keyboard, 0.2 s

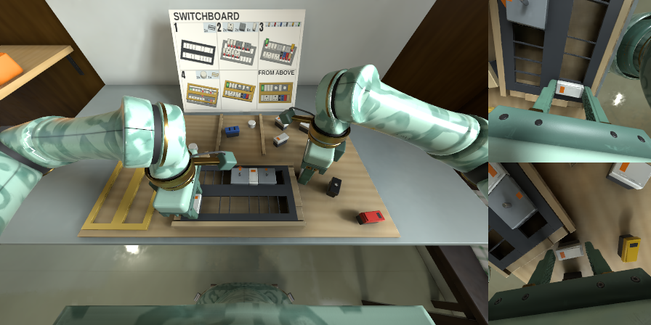R 159 354 228, 0 100 -1, 39 0 92, 54. L -111 347 139, 0 100 0, -1 0 -100, 46. Base. Head 0 54. Camera 1198, 0 81 58, 100 0 0

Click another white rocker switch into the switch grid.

R> x19 L> r1 z13
